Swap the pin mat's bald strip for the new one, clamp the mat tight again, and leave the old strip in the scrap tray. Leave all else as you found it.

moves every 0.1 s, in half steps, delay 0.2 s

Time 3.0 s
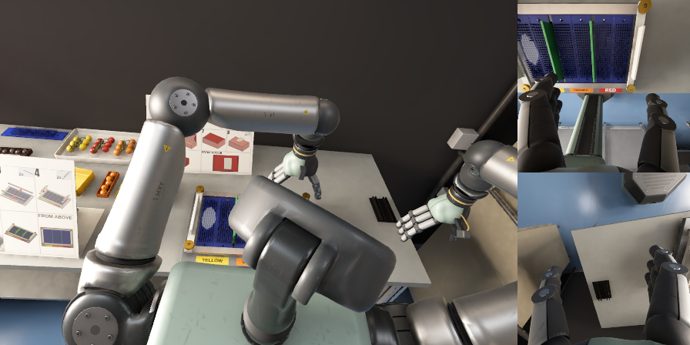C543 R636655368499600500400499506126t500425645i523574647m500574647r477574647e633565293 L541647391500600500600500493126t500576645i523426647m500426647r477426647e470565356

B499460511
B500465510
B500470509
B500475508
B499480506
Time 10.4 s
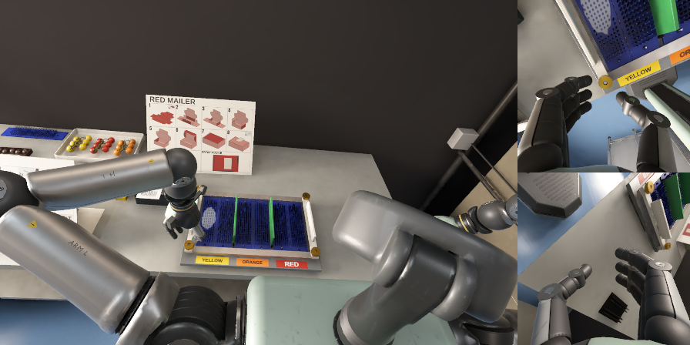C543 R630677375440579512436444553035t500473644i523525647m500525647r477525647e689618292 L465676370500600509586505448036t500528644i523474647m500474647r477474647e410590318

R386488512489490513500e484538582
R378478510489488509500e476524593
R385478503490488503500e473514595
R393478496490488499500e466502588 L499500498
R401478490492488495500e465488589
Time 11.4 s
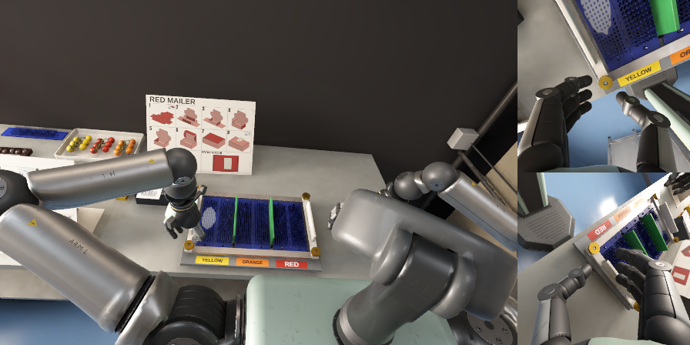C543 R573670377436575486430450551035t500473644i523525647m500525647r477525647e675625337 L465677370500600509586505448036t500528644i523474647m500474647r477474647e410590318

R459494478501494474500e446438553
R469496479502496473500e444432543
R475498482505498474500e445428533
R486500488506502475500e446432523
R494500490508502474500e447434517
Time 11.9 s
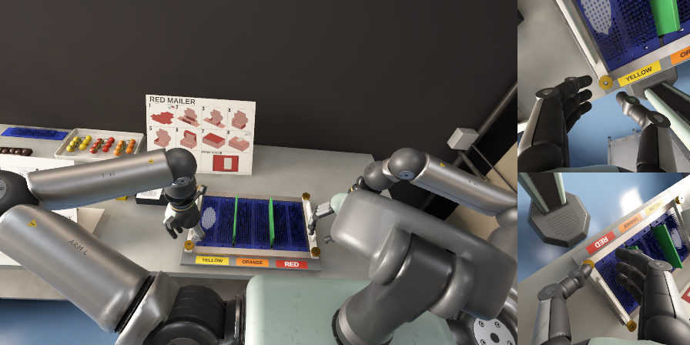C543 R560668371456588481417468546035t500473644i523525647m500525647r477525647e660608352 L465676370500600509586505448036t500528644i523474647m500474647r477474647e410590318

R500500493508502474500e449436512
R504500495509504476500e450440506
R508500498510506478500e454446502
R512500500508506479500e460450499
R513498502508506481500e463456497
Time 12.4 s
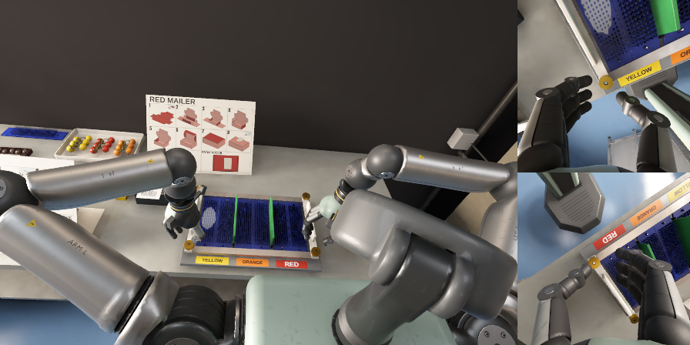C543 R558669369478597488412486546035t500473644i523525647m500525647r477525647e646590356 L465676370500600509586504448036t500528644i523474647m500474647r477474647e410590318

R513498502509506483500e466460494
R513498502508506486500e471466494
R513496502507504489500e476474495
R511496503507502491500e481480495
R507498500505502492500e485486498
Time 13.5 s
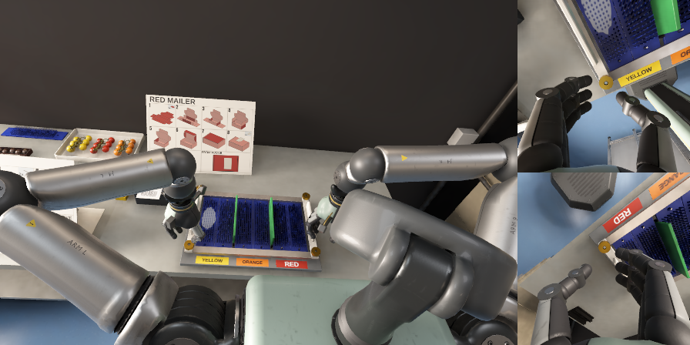C543 R563669371500600500414500552035t500473644i523525647m500525647r477525647e634575354 L465677370500600509586504448036t500528644i523474647m500474647r477474647e410590318

R503500498
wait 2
R503506498503500501500
R503516498507500500500
R502524496509500499500
R501528497509500499500
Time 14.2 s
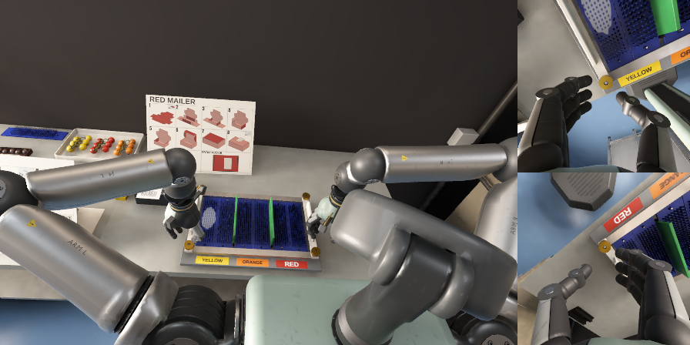C543 R564670371500600500414500552035t500473644i523525647m500525647r477525647e634576354 L465676370500600509586504448036t500528644i523474647m500474647r477474647e410590318

R502524499509500499500
R502516499507500500500
R502508496
R502502496
hold
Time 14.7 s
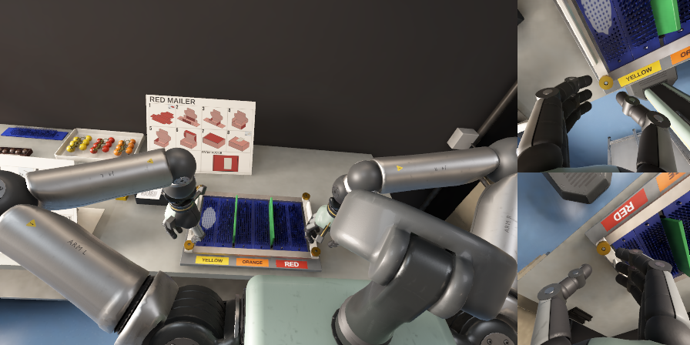C543 R564676371500600508415496552035t500473644i523525647m500525647r477525647e633578356 L465677370500600509586504448036t500528644i523474647m500474647r477474647e410590318

hold
hold
hold
L503498498
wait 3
R499518498e494504506 L503516498t500498500i500501500m500501500r500501500
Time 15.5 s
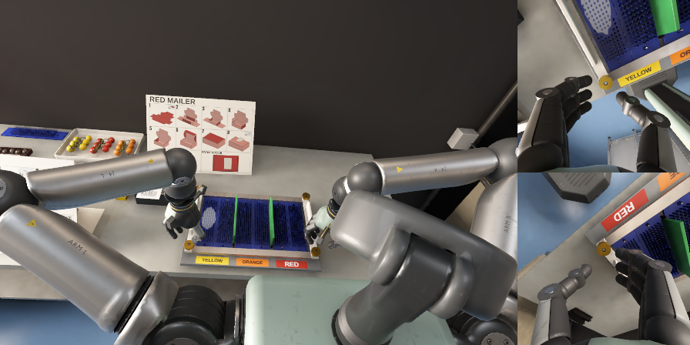C543 R564676371500600508415496552035t500473644i523525647m500525647r477525647e633578356 L465676370500600509586504448036t500528644i523474647m500474647r477474647e410590318

R498538497t500505499i500497499m500497499r500497499 L503534498t500495499i500503499m500503499r500503499e504504514
R495552496t500500501i500499500m500499500r500499500 L502546499t500500501i500501500m500501500r500501500
R495554496t500503500i500498500m500498500r500498500 L504548500t500498500i500501500m500501500r500501500
R498546497t500509497i500495499m500495499r500495499 L503540498500502500500t500491498i500505499m500505499r500505499
R501530497t500500501i500500501m500500501r500500501 L501526497t500499500i500500501m500500501r500500501
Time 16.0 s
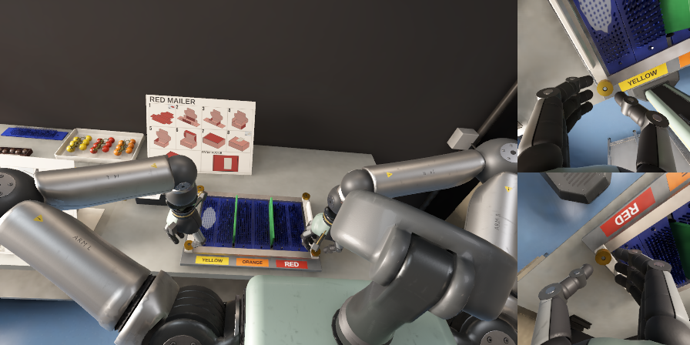C543 R563685370500600508415496552032t500474645i523524646m500524646r477524646e631581359 L466685370500600508586504448033t500526645i523476646m500476646r477476646e410591321

R502514496t500498501 L502512496i500499500m500499500r500499500
R501504497t500496502i500503501m500502501r500503501 Lt500504501
Ri500501500m500501500r500501500 Li500499500m500499500r500499500
Rt500499500 Lt500502500
Rt500503500i500497500m500497500r500497500 Lt500499500i500501500m500501500r500501500
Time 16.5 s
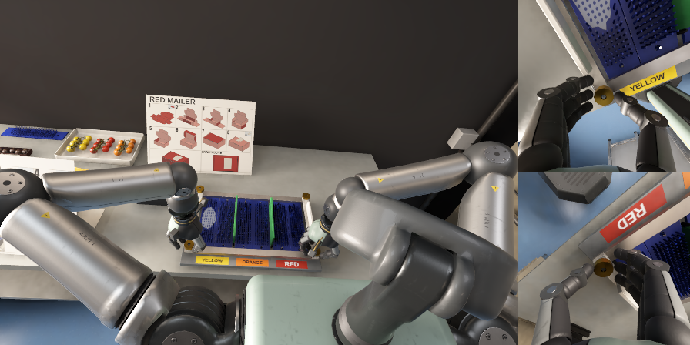C543 R562691370500600508415496552031t500475645i523524647m500524647r477524647e629586362 L466690370500600508585504448032t500525645i523476646m500476646r477476646e410594323

Rt500506500i500494500m500494500r500494500 Lt500495500i500505500m500505500r500505500
Lt500491500i500508500m500508500r500508500
Rt500503500i500494500m500494500r500494500
Rt500500499i500494500m500499500r500494500 Lt500490497i500504499m500504499r500504499
Rt500503499i500499500m500497499r500499500 Lt500477489i500509496m500512495r500509496
Rt500517493i500493497m500490496r500493497 Lt500466480i500515493m500520492r500515493
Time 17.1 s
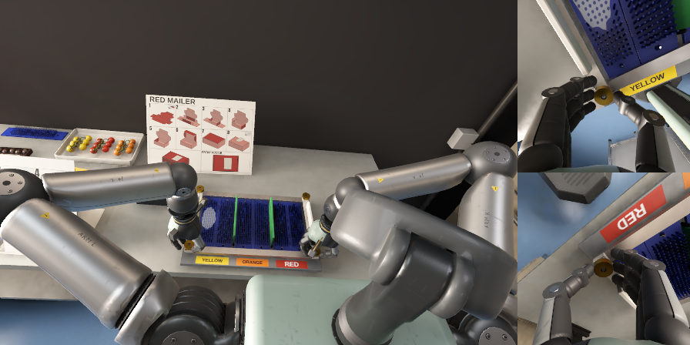C543 R562691370500600508415496552025t500477646i523518647m500520647r477518647e629586362 L466690370500600508585504448025t500522645i523482647m500480647r477482647e410594323

Rt500531485i500487494m500483493r500487494 Lt500467480i500514494m500521491r500514494
Rt500538477i500482491m500477490r500482491 L497498499501498502500t500467481i500511496m500526490r500511496
R501498497502490499500t500535480i500487494m500475490r500487494 L498496501502488499500m500528489
R501496497502476499500t500532481m500470488 L500496500501476497500t500470483m500530489
R497496499500458496500t500529483i500498500m500467487r500498500e498492497 L500498500500458496500i500502500m500532488r500502500
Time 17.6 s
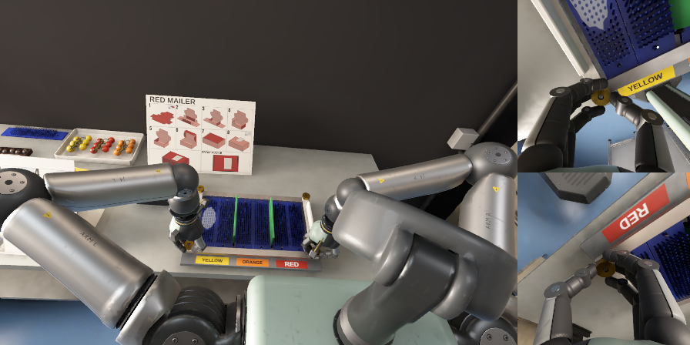C543 R563691370500600508415496552022t500482644i523508643m500522647r477508643e629586362 L467690369500600508585504448022t500516643i523496640m500477647r477496640e410594323

R497496502499440494500t500528484m500465487 L498498501500440496500i500502500m500534487r500502500
R496496500498416492500t500527485m500466487 L497498502500416493500t500472484m500535486
R496496500498396489500t500526486r500500501e491486496 L497498502499396491500
R496498500498390489500t500524487i500501501m500467488r500501501 L496498500499390491500t500473485m500534486
R495498499500386488500t500523488i500502501m500468488r500502501e486484497 L495500499501386490500t500474486i500499501m500533487r500499501e498506501
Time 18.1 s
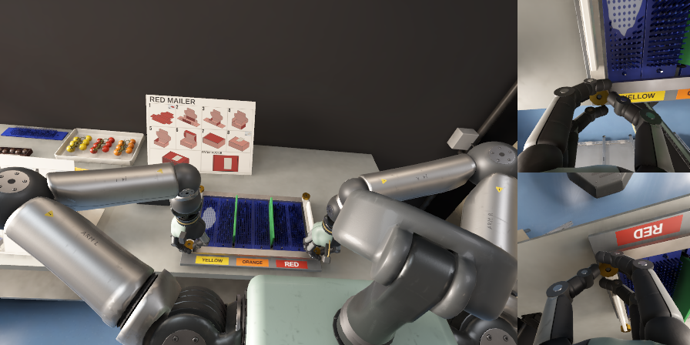C543 R564691370500600508400499506021t500487643i523498639m500525648r477498639e630585361 L467690370500600509600501494021t500514642i523502639m500475648r477502639e410594324

R495498499500386488500t500522489i500503502m500470489r500502501 L495500499501386490500t500475487i500498501r500498501
R493498497500388488500t500520490m500471490r500503502 L493500497501388490500t500476487m500532488
R495498496500388488500t500520490i500503501m500472490e484486496 L495500496501388490500t500477488i500498501m500531488r500498501e496506498
R495498496500388488500t500520490i500502501m500473491r500502501 L495500496501388490500t500477489i500498501m500529489r500498501
R497498495500388488500t500519491i500502501r500502500e484484496 L496500493501388490500t500478489i500498501r500498501
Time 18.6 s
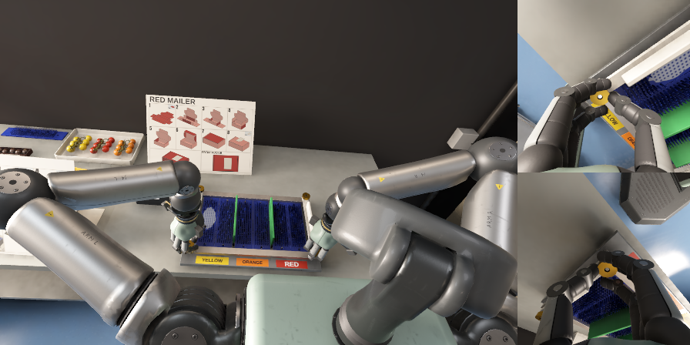C543 R563691371499600508445506417022t500485644i523501641m500524647r477500641e628581360 L467690371499600508555493583022t500515643i523501640m500476647r477501640e410596325

R497498495498388489500t500518491m500474491r500502500 L496500493501388490500
R499498494499386491500e485486495 L498500492502386492500m500528490e497504499
R499500494501386490500 L499500494500386493500e501500502
R500500493501388490500 L500500493500388493500
R501498495499390491500t500519491 L500500493500390493500t500478489
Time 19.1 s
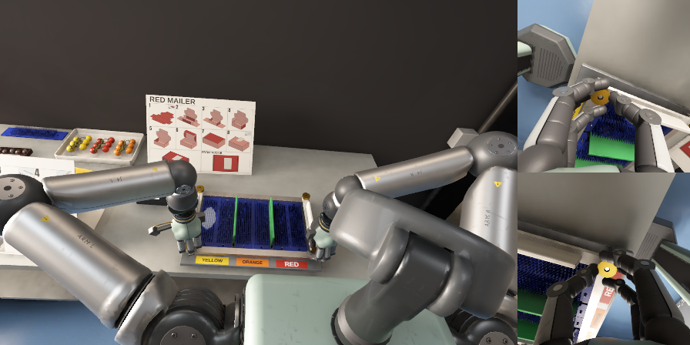C543 R562691371500600507546506411022t500485644i523503642m500524647r477503642e625577359 L465690371500600508454493589022t500515644i523499641m500476647r477499641e409597324

R503498493499388491500t500520491i500499500m500473491r500499500e491486493 L502500492500388493500e498502501
R503498493500390493500 L503500493500388493500
R504498495499390491500e490484492 L505500492500388493500
R505498497499398491500 L506500494500396493500t500479490i500499500r500499500
R505500497500436496500t500518492m500472490 L504500495501434495500
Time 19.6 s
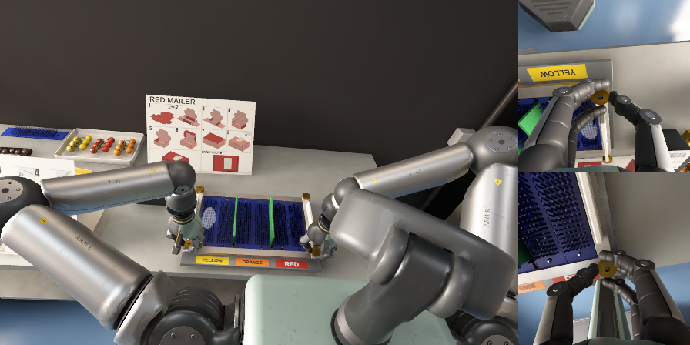C543 R561691370500600507600500497022t500485644i523502642m500525648r477503642e621573357 L464690370500600507400500503022t500515644i523499641m500476647r477499641e408599323

R504500500500478500500t500516493i500501500m500473490 L505500497502476499500e504496502
R505498501500496500500t500515494i500502501m500473491r500501501 Lt500481491m500529489
Rt500514494r500502501 Lt500480491
Rt500514494m500474491 Lt500480490
Rt500511496m500481494 Lt500485493m500523492
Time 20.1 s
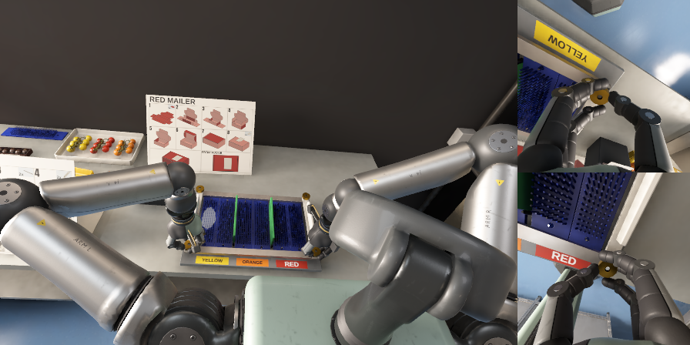C543 R561691369500600507589497546022t500485644i523503642m500524648r477503642e621572356 L465690369500600508411503455022t500514644i523498641m500475648r477498641e408599323

R505498501501504502500t500504499m500493499r500499500 L507498500500502500500t500495498m500508498
R507498503501506502500t500500499m500501500r500499500 L508498502500504500500t500501500m500499500
R508496502501510502500t500500499r500500499 L508496502500508500500i500499500r500499500
R508496502501518502500t500500499i500501500m500501500r500501500 L508494502500516500500t500499499i500498500r500498500
R507494500501536502500i500502500m500502500r500502500 L508494502499534503500t500499499m500498500
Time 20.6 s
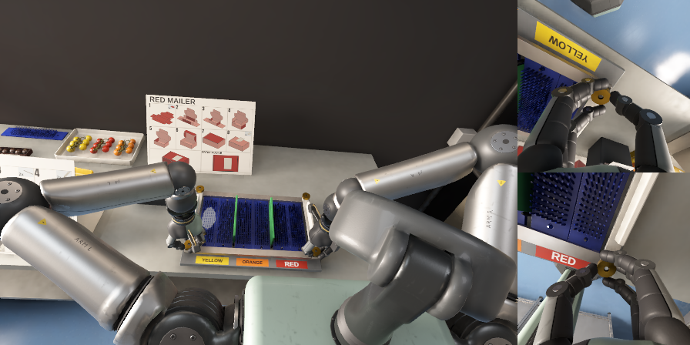C543 R562691370500600507590497544025t500482645i523504643m500525649r477503643e621572356 L465689370500600508410503457025t500517644i523498641m500475648r477498641e408599323

R505492501502558503500t500500499i500504500m500504500r500504501e502500499 L508492502500556504500t500500499i500496500m500496500r500496500
R505494501501584506500t500497499i500513502m500506499r500511502e504502502 L507492500500582504500t500504500i500488503m500494500r500488503
R504496500501602509500t500494499i500517503m500504499r500516503 L504494500501600506500t500505499i500484504m500497499r500484504
R504498500501608509500t500495499m500501499r500515503 L504498500500608507500t500505499i500485504m500500499r500485504e504492502
R502500499501610509500i500509502m500498499r500510502 L503500498500610507500i500490503m500502499r500490503
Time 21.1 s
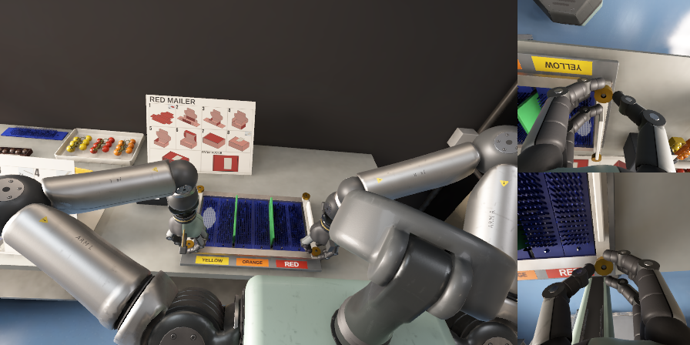C543 R563690370500600507600501493035t500477645i523511644m500529648r477510644e623572355 L466688370500600507400500507035t500523645i523490642m500470648r477490642e409598324

R501500497501610509500t500499500i500505501m500497499r500506501e502512508 L502498496500610507500t500501501i500494502m500503500r500494502
R500498496502606508500m500496500 L500498496500606507500t500500501m500504500
R500498496502606508500m500496500 L501498497500606507500i500498501m500504500r500498501e504492502
R501500497501608509500 L501498497500606507500
R502500499501608509500e504512507 L502498499500608507500i500499500r500499500
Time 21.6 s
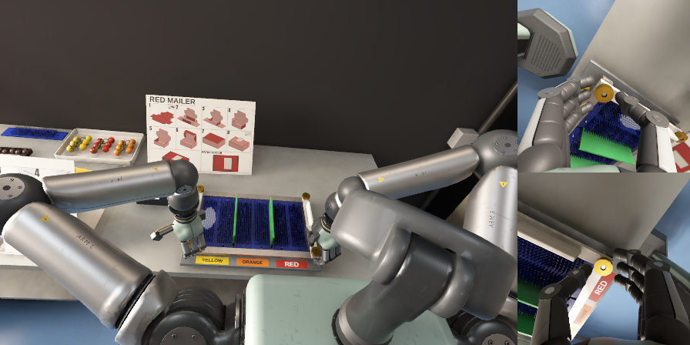C543 R563690370500600508544507411036t500473644i523523646m500527647r477523646e625575357 L466688370500600507456494589036t500527645i523477646m500473647r477477646e409597324

R502498499501606509500 L503498498500608507500
R501498497501608509500 L501498497500608507500e504494502
R502500499501608509500 L501498497500608507500
R502500499501606509500e504512507 L501496497501606506500e503494498
R502498499501608509500 L501498497500608507500
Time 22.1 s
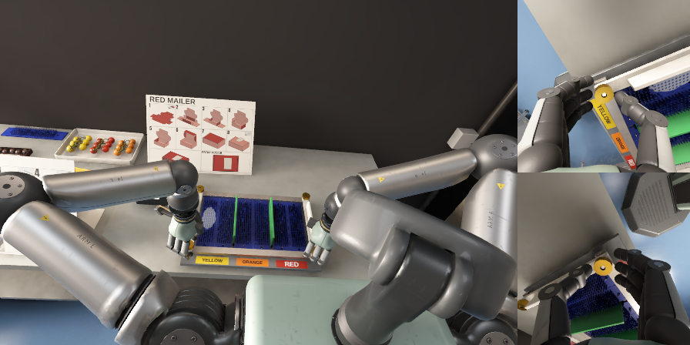C543 R562690370500600507455507411034t500473645i523524646m500525647r477524646e627579359 L466688370500600507545494589034t500526645i523476647m500475647r477476647e409596324

R500498500502608508500 L501498497500610507500
R500500500502606508500e503512505 L502498499500606507500e503496505
R502500499501606509500 L502500499500606507500
R503500498501602509500 L502500499501602506500e504496502
R503506498501576506500 L502504499500576504500
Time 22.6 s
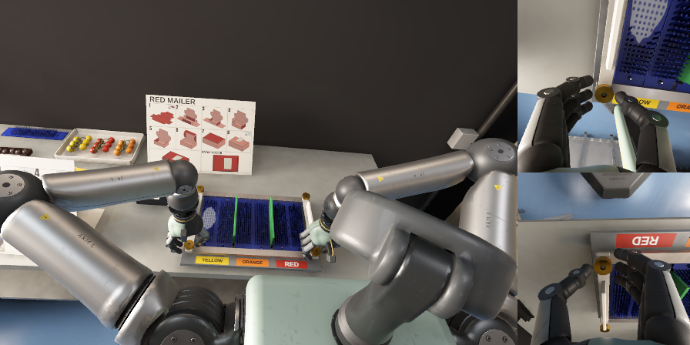C543 R562690370500600508400501493034t500473645i523524646m500525647r477524646e628583361 L466688370500600507600500507033t500526645i523476647m500475647r477476647e410595323

R501508497500548504500 L502506499500548504500
R501506497501524502500 L501506497501524502500
hold
L501498497500500500500
hold
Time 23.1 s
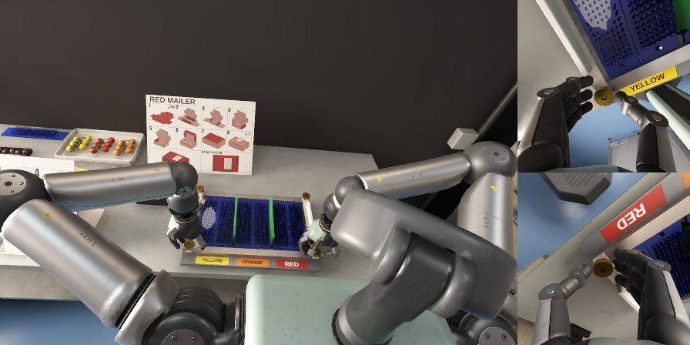C543 R562691370500600508415496552034t500473645i523524646m500525647r477524646e629586363 L466690370500600508585504448033t500526645i523476647m500475647r477476647e410595324

Rt500501500i500499500m500497499r500499500 Lt500498500i500502500m500502500r500502500
R503498498500496500500t500504500i500496500m500494499r500496500 L503498498500496500500t500495500i500505500m500506500r500505500
R502498496500492500500t500505501m500494500 L503498498500492500500t500495500
R502498496500490500500t500504500i500496500r500496500 L504498495500490500500t500495500i500505500m500506500r500505500
R505500497500490500500t500504500i500496500m500501500r500496500e502496496 L504498495500490500500t500495500i500505500m500501500r500505500
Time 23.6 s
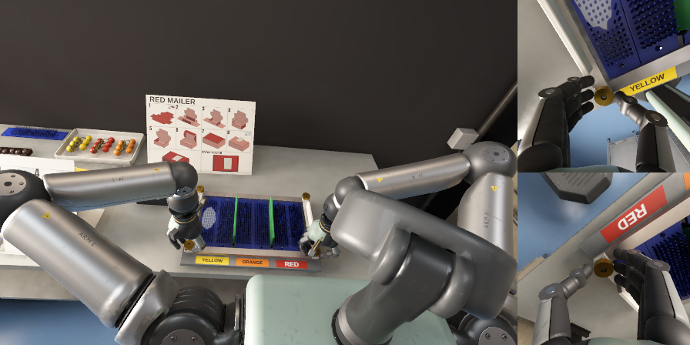C543 R562691370501600508414497551030t500474644i523523646m500522646r477523646e629586363 L466690370500600507586504449030t500525645i523478647m500477647r477478647e410595324

R505500497500486500500t500501500i500496501r500496501 L505498497500486500500t500493498i500503499m500506498r500503499
R505498497499476498500i500501500m500498499r500501500 L505498497501476497500t500480491i500509496m500514495r500509496
R503498498500456496500t500514495i500495498m500489497r500495498 L503498498501456497500t500469483i500515493m500522491r500515493e502496503
R502498499500436496500t500528487i500487495m500481494r500488495 L502498499500436496500t500473485i500512495r500512495
R503500498499416494500t500535479i500482492m500476491r500482492e498490497 L500498500500416496500t500474487i500508498m500525491r500508498
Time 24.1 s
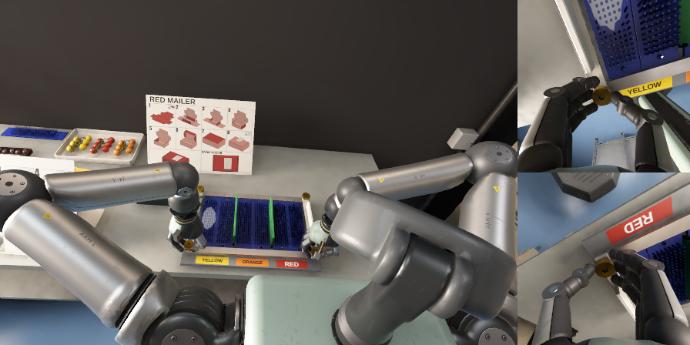C543 R563691370500600507408497539027t500478645i523517647m500523647r477518647e629585362 L466690370500600507592503461023t500519644i523485645m500478647r477485645e410595324

R502498499499398491500t500532481i500486494r500486494 L498496501500398493500t500478489i500502500r500502500
R497498499499394491500t500528484i500493497m500471490r500492497 L497496499500394493500t500480491i500500501m500525492r500500501e500502500
R493498497499394491500t500523488i500500501m500471490r500500501 L497496499500392493500t500483493i500498502m500520494r500498502
R493496497499392491500t500520490i500503502m500475493r500503502e486486497 L497496499500390493500t500486494i500496502m500519495r500496502
R495498496499394491500t500518492i500504503m500477494r500505503 L498498497502394492500t500488495i500496502m500517495r500496502
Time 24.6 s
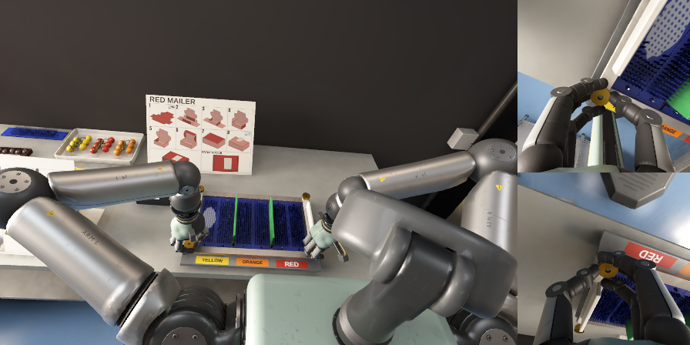C543 R564691371500600507409503459021t500486642i523501639m500525647r477501639e629583361 L467690370500600507591497541022t500515643i523497641m500476647r477497641e410595325

R496498493499392491500t500516493i500504503m500479495r500505503e484484496 L498498497502394492500t500491497i500495502m500516496r500495502e497502499
R496498493499392491500t500514494i500504502m500480495r500504502e484484496 L498498497500394493500t500492497i500495501m500514496r500495501
R499498494499392491500t500513494i500504501m500482495r500504501e484486496 L500498496501392495500t500493497i500496501m500513497r500496501
R499498494499394491500t500510496i500505502m500484496r500504502 L501498497501392495500t500493497i500497501m500512497r500497501
R499500494500394493500t500509497i500505502m500486497r500504502 L501498497500394493500t500491496m500514496
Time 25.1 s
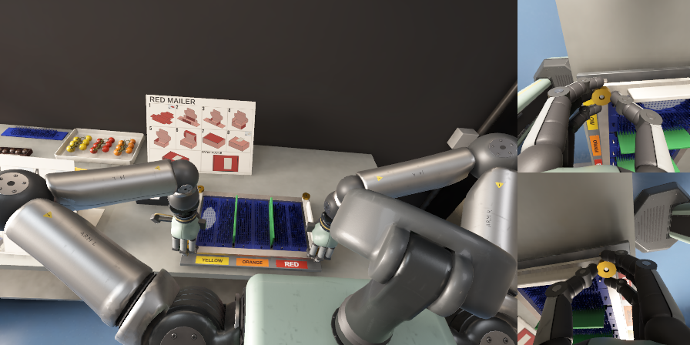C543 R563691371500600506488506401022t500484644i523505643m500523647r477506643e626579359 L466690371500600506512494599023t500518645i523491644m500477647r477491644e410596325

R500500496500392493500m500485495r500503501e490486494 L499498498500394493500t500487495i500501500m500515496r500501500e497506499
R501498495500392493500 L501498497501392495500t500486494i500502499m500516495r500502499
R501500495500392493500t500509497m500485496r500502500 L500498496501392495500t500485494i500503499r500503499
R502500496500394493500m500486496e489486493 L501498497501394495500m500517495e500502500
R502498496500392493500t500509496 L502498496501392495500t500486495
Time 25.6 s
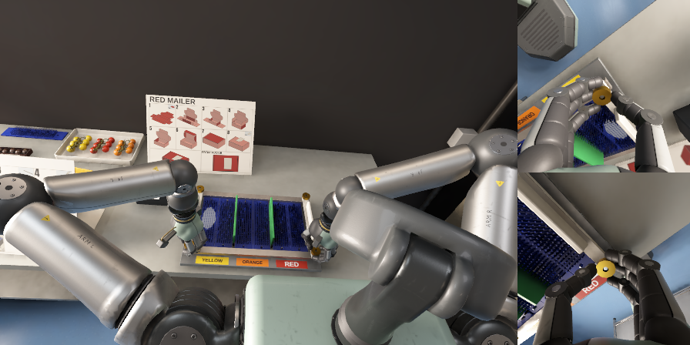C543 R562691370500600506579504439023t500482645i523511645m500522647r477511644e623575358 L465690370500600506421496561023t500518645i523489645m500478647r477489645e409598324

R502500496499394491500t500510496 L502498496501394495500t500487495e501500502
R502500496498400492500 L502498496500400496500
R503498498500438496500t500511495i500499499m500484495r500498499 L502498496501438497500t500489496i500499500m500516495r500499500
Rt500512495i500498499m500483495 Lt500490497m500515496
Rt500513495m500482494r500497499 L502498499500496500500t500491497i500498501r500498501
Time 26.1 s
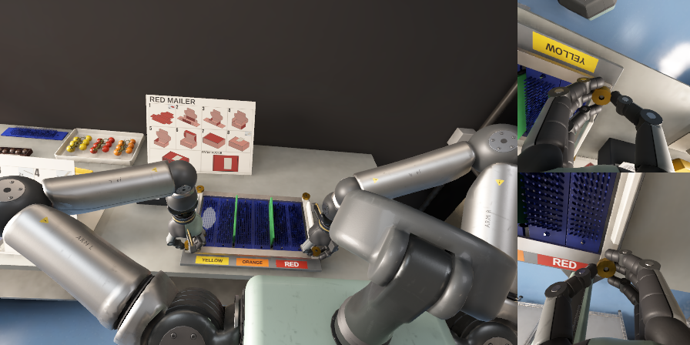C543 R562691370500600506592497538023t500483644i523511645m500523648r477512645e621572356 L465690370500600506407502462022t500518644i523491644m500478647r477491644e409599324

R502498499500500500500t500515494i500497499m500481494r500497499
Lm500516495
Lm500515495
Rt500511496m500485496 Lt500494498m500511497
R504498500501504502500t500503499i500501500m500495499r500501500 L504498500500502500500t500498499m500504499
R505498501501506502500t500499500m500500499 L504496500500504500500t500501500m500499500
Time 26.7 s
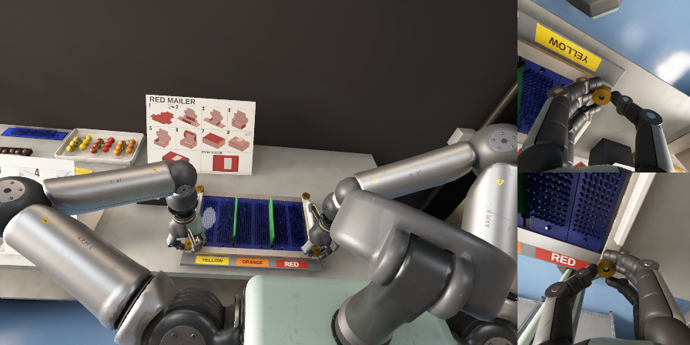C543 R562691370500600506591497542022t500483644i523508644m500523648r477509643e620571356 L465690370500600506409502458023t500518645i523490645m500478648r477490645e409599324

R505496501501510502500i500502501m500501500 L504494500500508500500i500499500r500499500
R505494501501516502500t500500499r500502501 L504494500501516502500i500498500m500499500r500498500
R504492500501534502500t500500499i500502500m500502500r500502500e501498497 L506492499501534502500t500500499i500498500m500499500r500498500
R504492500500558504500t500499499i500504500m500503500r500504500e502500499 L506492499499556503500t500502499i500496500m500497500r500496500e505490504
R503494498501580506500t500496500i500510501m500504499r500509501e507506503 L504494500500580504500t500505500i500491501m500495500r500491501e505488504
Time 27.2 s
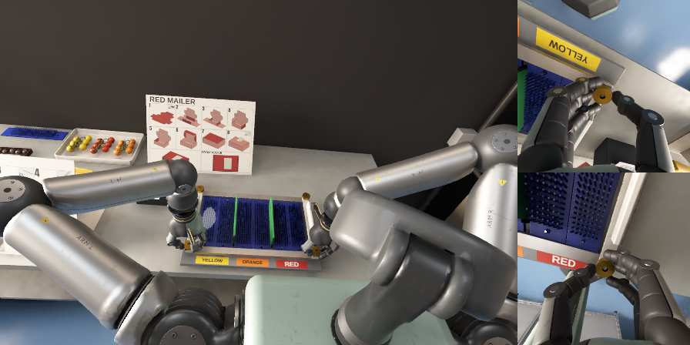C543 R562690370500600506593498536027t500480645i523509644m500524648r477510643e622571355 L465689370500600506406502465027t500521645i523489645m500477648r477489645e409599324

R503498498501598506500t500495500i500512502m500501499r500511502 L504496500501598506500t500505499i500490501m500497499r500490501
R503500498500604507500t500494500i500510502m500499499r500509502 L503498498500604507500t500505499i500492501m500500499r500491501
R502500499501606509500t500497500i500507501m500498499r500506502e509514507 L502498496499606505500t500502500i500495501m500503499r500495501e504496502
R501500497502606508500i500504501m500498500r500504502 L501498497499606505500t500500501i500497501r500497501
R501498495501606506500t500501501 L500498496500606507500
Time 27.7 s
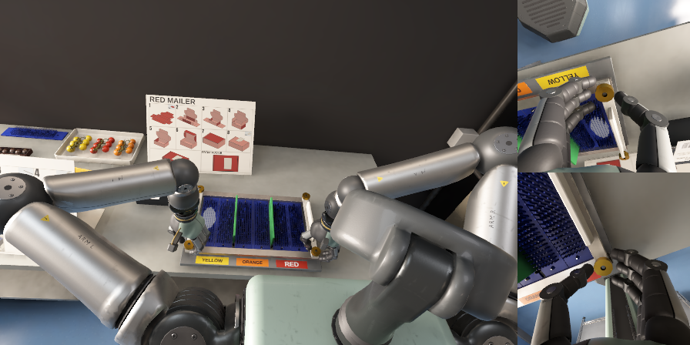C543 R563689370500600506591503459034t500475644i523520646m500527647r477520645e624574356 L466688370500600507409497541036t500526645i523479646m500473647r477479646e409597324

R501498497500606507500m500499500e507514508 L501498497500606507500t500499500e504494502
R502500499500606507500t500501500 L502498499500606504500t500499500
R502500499501608509500 L502498499500608504500e502494499
R501498497502606508500 L501498497500606507500
R501498497501606506500e501510506 L501498497500606507500
